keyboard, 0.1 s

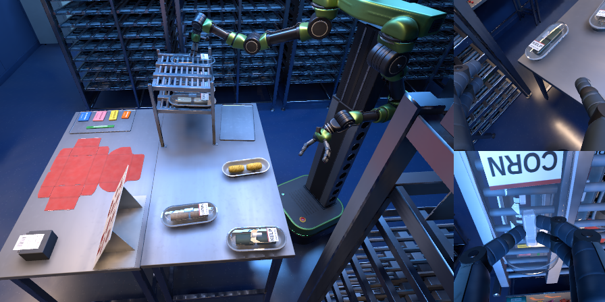R -220 803 1762, -22 97 -7, 14 -4 -99, 10, tips 0 -12 144, 12 15 146, -12 15 146. L 427 965 966, -46 51 -73, -67 34 66, 116, tips 0 68 146, 12 -66 147, -12 -66 147. Base. Camera 1289, 0 69 72, 100 0 0

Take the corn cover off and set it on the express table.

R> r10 w1 x10 middle 0 -1 -1 L> x1
